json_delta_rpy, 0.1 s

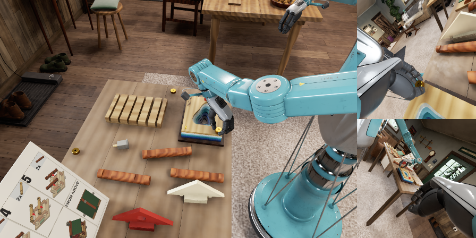R 340 -413 204, 16 30 -94, 47 81 34, 12, tips 16 33 125, 21 60 126, 4 60 125. L 459 184 71, 0 1 -100, 96 -28 0, 15, tips 16 -31 124, 25 -60 125, 6 -62 125. Base. Camera 354 795 748, 27 -64 -72, -92 -40 1

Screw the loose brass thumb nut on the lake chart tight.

{"left": {"position": {"x": -0.2, "y": -0.6, "z": 0.2}, "rotation": {"roll": 0.1, "pitch": -0.2, "yaw": 6.7}, "grip": 0.01, "thumb": {"thumb_x": 0.0, "thumb_y": 9.5, "thumb_z": 3.0}, "index": {"index_x": 1.0, "index_y": -5.0, "index_z": 1.5}, "middle": {"middle_x": 0.0, "middle_y": -5.1, "middle_z": 2.1}}}
